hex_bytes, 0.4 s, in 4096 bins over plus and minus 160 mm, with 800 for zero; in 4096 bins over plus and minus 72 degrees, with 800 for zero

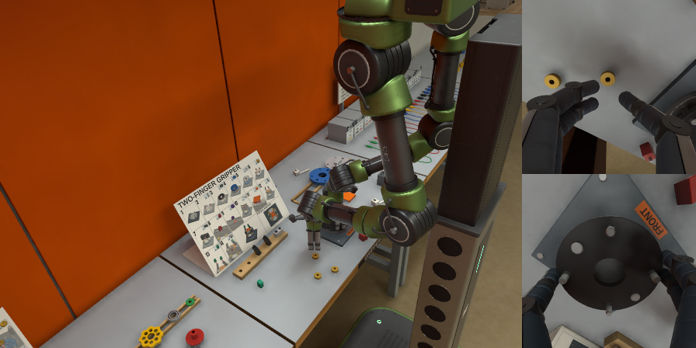R 181 1030 1202, -1 100 -1, 19 0 -98, 114, tips 0 -66 146, 12 65 147, -12 65 147. L 90 1007 1041, 0 100 0, 17 0 99, 22, tips 0 20 145, 12 -19 146, -12 -19 147. Base. Camera 1883, -6 56 83, 99 10 0

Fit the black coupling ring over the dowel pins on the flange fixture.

80380187F800800800377800800800800800800800800800800800800800800800D1A800800800800800800800800800800800800
